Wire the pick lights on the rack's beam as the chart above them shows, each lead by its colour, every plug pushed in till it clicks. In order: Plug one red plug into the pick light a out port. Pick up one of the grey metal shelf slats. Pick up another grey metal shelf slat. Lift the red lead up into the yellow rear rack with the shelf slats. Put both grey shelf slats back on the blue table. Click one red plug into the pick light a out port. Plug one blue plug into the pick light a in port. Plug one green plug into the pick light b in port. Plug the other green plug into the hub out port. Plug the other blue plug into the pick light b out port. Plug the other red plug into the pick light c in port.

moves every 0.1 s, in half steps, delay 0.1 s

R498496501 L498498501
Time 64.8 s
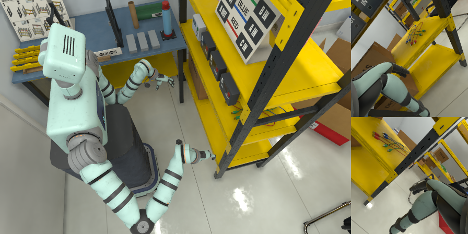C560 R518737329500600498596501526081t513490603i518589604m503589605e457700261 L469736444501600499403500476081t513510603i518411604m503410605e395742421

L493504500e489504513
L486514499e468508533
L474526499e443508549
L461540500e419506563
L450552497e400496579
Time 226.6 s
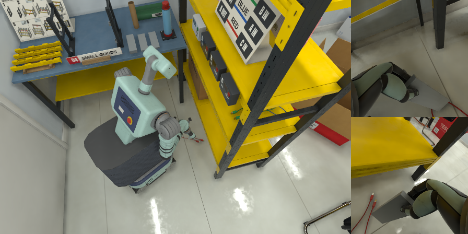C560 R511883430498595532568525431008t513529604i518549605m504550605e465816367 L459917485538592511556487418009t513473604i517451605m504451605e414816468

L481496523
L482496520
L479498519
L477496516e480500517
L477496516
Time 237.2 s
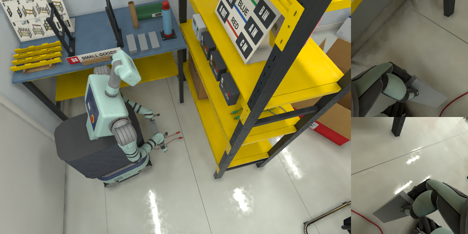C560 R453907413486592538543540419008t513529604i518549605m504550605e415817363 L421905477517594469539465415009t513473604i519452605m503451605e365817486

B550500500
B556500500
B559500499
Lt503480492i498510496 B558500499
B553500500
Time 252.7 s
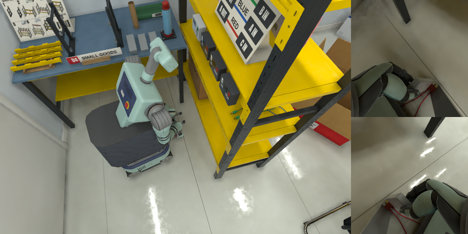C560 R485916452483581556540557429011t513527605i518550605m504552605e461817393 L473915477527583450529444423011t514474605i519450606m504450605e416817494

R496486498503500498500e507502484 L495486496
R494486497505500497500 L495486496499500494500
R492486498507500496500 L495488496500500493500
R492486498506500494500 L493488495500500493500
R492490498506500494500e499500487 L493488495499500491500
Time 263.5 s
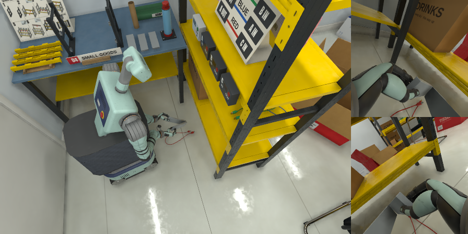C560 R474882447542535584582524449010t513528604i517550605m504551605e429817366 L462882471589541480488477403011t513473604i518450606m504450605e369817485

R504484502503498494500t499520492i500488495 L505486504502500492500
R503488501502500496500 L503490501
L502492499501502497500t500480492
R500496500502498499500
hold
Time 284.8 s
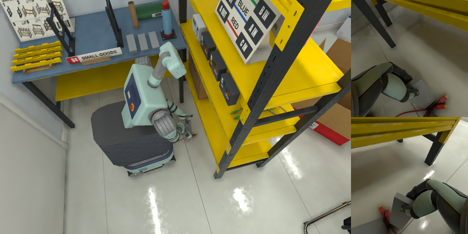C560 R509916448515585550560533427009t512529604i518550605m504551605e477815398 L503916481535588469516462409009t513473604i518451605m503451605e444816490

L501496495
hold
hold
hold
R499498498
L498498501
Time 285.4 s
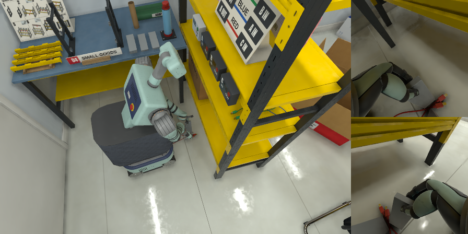C560 R509916448515585550560533427009t512529604i518550605m504551605e478814398 L503916480535588469516462409009t513473604i518451605m503451605e445815489

R498498501t504518493i499487495
R499500503e511496515 L500498500
R501500502 L500498500
L499500498
R500498500
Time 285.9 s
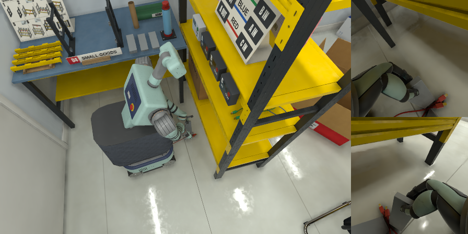C560 R509917448515585550560533427009t514529604i517550605m504551605e479814400 L503917481535588469516462409009t513473604i518451605m503451605e446815489

R500500500
L498498501
hold
hold
hold
R500498500501500502500e509496508 L500498500497500499500
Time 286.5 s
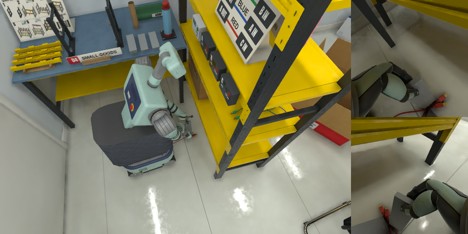C560 R509917448515585550560533427008t514529604i517550605m504550605e479814401 L503917481536588469516461409009t513473604i518451605m503451605e446815488

hold
R499500498504500502500 L498498501496500498500
R499498498506498503500 L498498501495500499500
R501498497507498505500t501518493 L498500501492502498500
R502500499507498505500 L498500501492502498500
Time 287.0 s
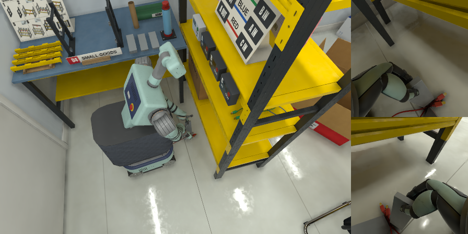C560 R509917448513584553560536428008t514529604i517550605m504550605e481814399 L503917481536586465515458411009t513473604i518452605m503451605e445815489

R500500500507498505500 L498498501492502498500t500480492m501506497
R499498498507498505500 L498498501491502496500
R499498498508498507500 L500498500491500496500
R501500497508498507500 L500498500492500498500
R500500500507498505500 L498498501492502498500
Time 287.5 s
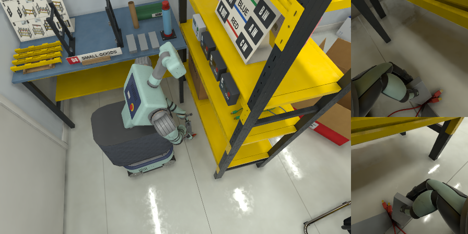C560 R509917448508580559559544432009t513528604i517549605m504550604e482815393 L503918481538582458513450414009t512473604i518452605m504451605e443816491

R500498500509498504500 L498498501491502496500
R499498498507498505500i500489496m500496499 L498498501492502498500
R499498498506498503500 L500496500492502498500
R500498500506498503500 L500496500t503480493m500507498
R500496500e510500497 L500496500495500499500
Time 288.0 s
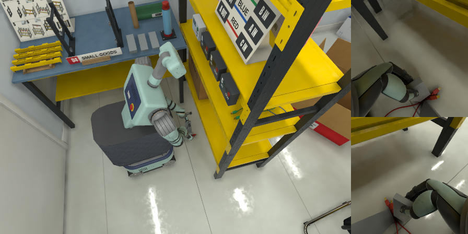C560 R509918448504577564558550436009t513527605i518548605m504551605e483815390 L503918481539579452511444418010t512473604i518452605m504450605e441816493

R498494501 L500494500
R498494501504500502500t503520492m500494498 L500492500497500499500
R497492499 L500492500496500498500t503479492i499510496
R499492498504500502500 L498494501495500499500
R500494500506498503500 L497494499495502499500
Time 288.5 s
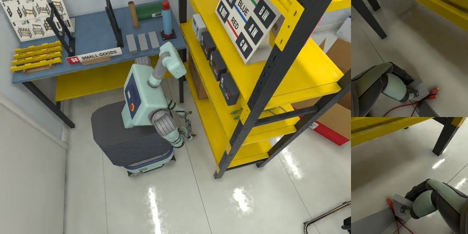C560 R509917448503576565557552437010t512528604i519549605m504551605e484815388 L503917481540577450510442419010t512474605i517452605m504450605e440816495

R501496502506498503500 L499494498494502497500e496500498
R500496500506498503500 L499494498492500498500e496502486
R498494501 Le498502480
R498494501504500502500 L500496500496500498500
R500496500504500502500 L499496498496500498500t505479492e502500487
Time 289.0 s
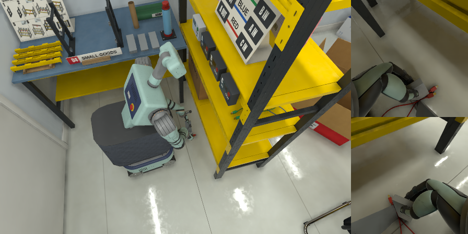C560 R509916448500573568557556440010t512528604i519548605m504552605e485815386 L503917481540574446509438422010t511474604i517452605m504450606e438817493

hold
Rt505520492m500492497
hold
hold
hold
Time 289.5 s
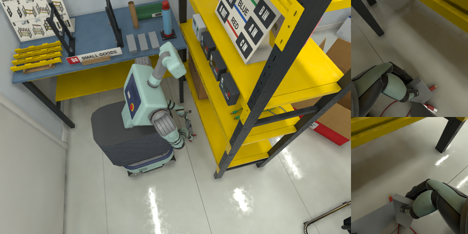C560 R509916448500572569557557441009t513528604i519549605m504551605e485815385 L503917481540573445509437423009t513473604i517452605m504451606e437816491

hold
L502496499
hold
hold
hold
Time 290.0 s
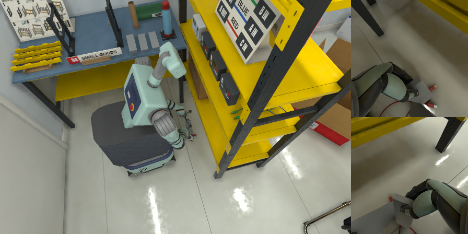C560 R509916448500572569557557441009t514528604i519549605m504551605e485815385 L503917480540573445509437423009t513473604i517452605m504451606e438816491

hold
R497494499499500498500 L497494499503500501500
R497490499495502496500 L499492498505500501500
R497488499493502495500 L499490498506500503500
R497486499490502494500i498488495 L498488501509498504500
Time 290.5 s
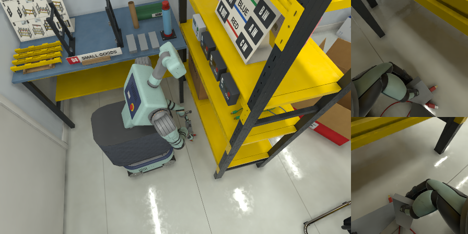C560 R509915448502574568557555439009t514528604i519549605m504551605e485815385 L503916480540575447509439421009t513473604i517451605m504451606e437816490

R499486498489504493500 L498486501514498504500
R498486497489504493500 L498484501515498503500
R496484493490506494500 L497484502514496504500
R497484490493510495500 L496486505512496505500
R499486482494514497500 L495486512511496503500
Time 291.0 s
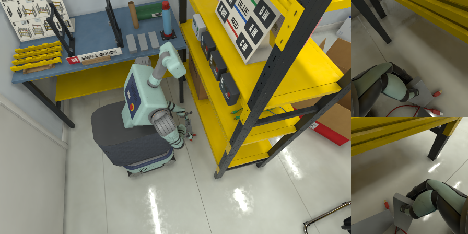C560 R508912447509580559557545431009t514529604i517550605m504551605e484815385 L503913481538582458513450414009t513473604i517451605m504451605e436816488

R500488477496516498500 L492486518510494501500
R500488477497516499500 L489486520508494502500
R503488477497516499500t502519492 L487488521505494501500
R506490478500516500500 L486490520503494501500
R510492481503516501500e507500489 L484492516500494500500
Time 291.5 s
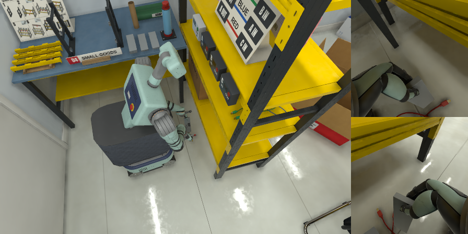C560 R509910440518582555547542422009t514529604i517550605m504550605e483816382 L500910487538586466519457412009t514472604i517451605m504451605e432817488

R513494486503514501500 L482494513497496499500
R513494490503512501500t501518493 L484494512497496499500
R511496491500510500500 L487496510
R508496493500506500500 L490496506500498500500
hold
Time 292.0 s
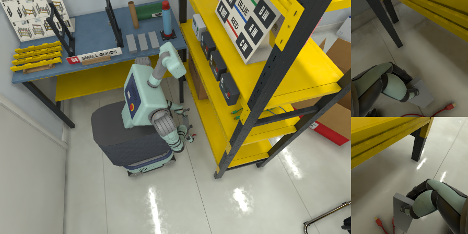C560 R513909437524581553537543418009t514529604i517550605m504551605e484815380 L496910490540586467522456413009t514472604i517451605m504451605e427817489

hold
hold
R500498493499502498500
R504498486500504496500
R505498481500504493500
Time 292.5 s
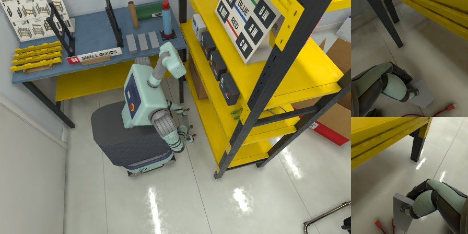C560 R513910436526581553536543417009t514529604i517550605m504551605e484815379 L496910490540586467523456413009t514472604i517451605m504451605e427817490

R506500478500506493500
R506504478501506490500
R507506480501506490500
R507508484499506491500
R507508489499506491500
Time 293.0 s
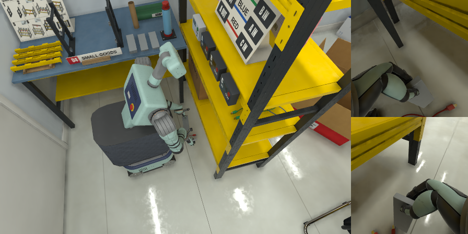C560 R516911430535578552535540415009t514529604i517550605m504551605e483816378 L496910490540586467523456413009t514472604i517451605m504451605e427817490

R508508491
R508510493499502498500
R511514496
R514516496497500499500
R511512498t500518493
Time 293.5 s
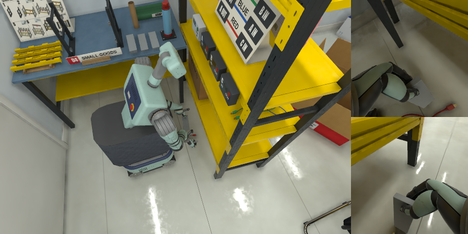C560 R519916428539577550534538414009t514529604i517550605m504551605e482816383 L496910490540586467523456413009t514472604i517451605m504451605e427817490

R506508499
R503502501
hold
hold
R500500500
R501504502
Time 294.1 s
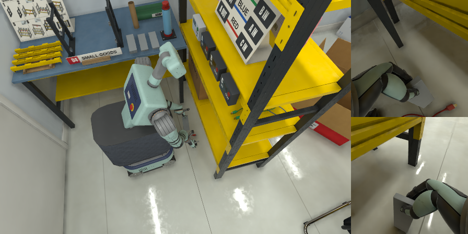C560 R520918428539578549534537414009t513529604i517550605m504551605e483815387 L496910490540586467523456413009t514472604i517451605m504451605e427817490

R501504502498498504500
R501502502496496509500 Lt502480492m499508496
R504500502495494512500
R504500502496494514500
R502500503496496514500 Lm501506497
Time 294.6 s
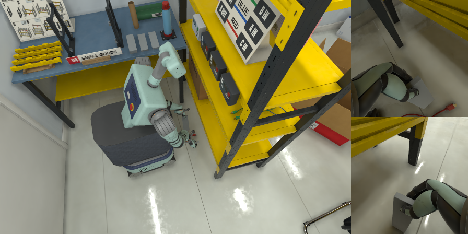C560 R520918428534581548534537414009t513528604i517549605m504550605e484815387 L495910490540586467523456413009t514472604i517451605m503451605e427817489

R501500502495496512500
R501500502495494512500
R502498503496494514500
R504498502496496514500
R503498501495496512500
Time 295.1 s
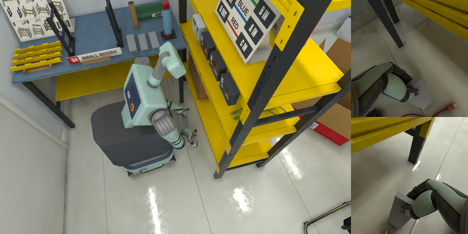C560 R520918428521586546534538414009t513528604i517549605m504550605e486815385 L496910490540586467523456413009t514472604i517451605m503451605e427817490

R501500502495494512500 Lt501481493m500507497
R502500503495494512500
R501500502495496512500e504498514
R501500502495496512500
R500500500498496508500
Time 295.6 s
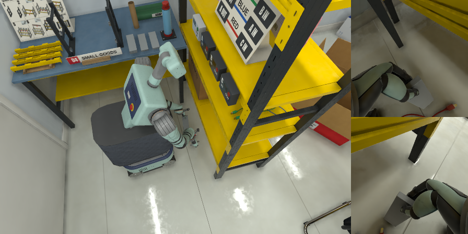C560 R521918428510590543533538413009t512528604i517549605m504550605e489814386 L496910490540586467523456413009t513472604i517451605m503451605e427817490

hold
hold
hold
R493498500500502500500e491502508 L502496496499502498500
R487498498502504499500 L506496490501504497500
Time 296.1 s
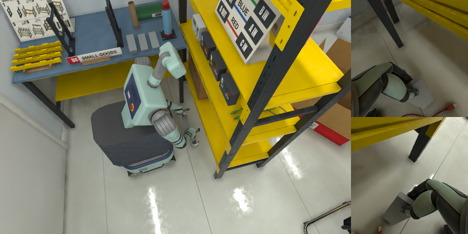C560 R521918428506590542533538414009t512528604i517549605m504550605e489814386 L496910490540586467522456413009t513472604i517451605m503451605e427817490

R482498497502508499500 L508496486502508499500
R478496494502510499500e475506496 L512496484502510499500
R474494492501512497500t503518493 L514498480501512497500
R470494492502514496500 L515498478502514496500
R471496494502516496500 L516498479502514496500t500481492
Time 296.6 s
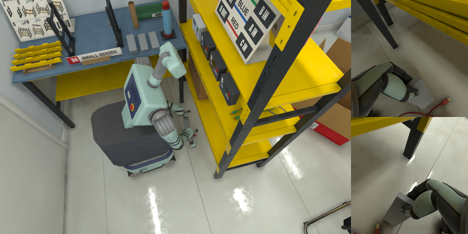C560 R515918427512590543526539411009t512528604i517549605m504550605e483816384 L499910486538585464513457411009t513472604i517451605m503451605e429817489

R474496495502516496500 L516498479501514497500
R476496495502514496500 L516496479500514496500
R478496494502514499500 L512496481500514496500
R480494498502514499500 L513496483502514496500
R481496499502514496500 L514498485502514496500
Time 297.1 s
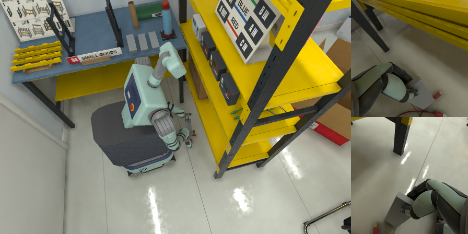C560 R509918426520588542513540409009t512528604i517549605m504550605e477816382 L503910480536584460500458409009t512472604i517451605m503451605e432817488

R483498498502514496500 L513498486501514497500
R485496502502514496500 L511498487501514497500
R487496501502516496500 L512498488502514496500
R488496500502516496500 L512498488502514496500
R490498503503514498500 L510498489501514497500
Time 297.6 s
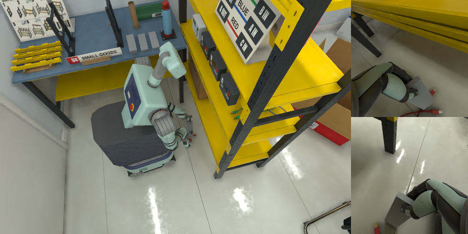C560 R505918426529587540502542409009t512528604i517549605m504550605e474817383 L507910477533584458486460409009t512472604i517451605m503451605e436817487

R491498505503514498500 L510500489501514497500
R494496506501514497500 L509504492501512497500
R495496507501514497500 L509506495501510497500
R497500515503512498500t504518493i500488495 L507512496502508499500
R498502520503508498500 L507518496500508500500
